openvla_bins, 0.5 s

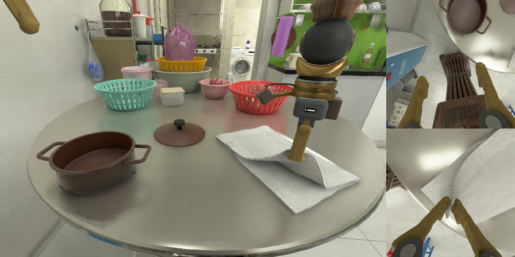R 217 51 382, -1 92 38, 49 -33 81, 5. L -212 -94 151, -1 90 43, 76 -27 59, 100. Camera 1020, 1 -90 -43

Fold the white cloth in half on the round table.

127 134 122 135 154 135 17 128 128 128 128 128 128 255
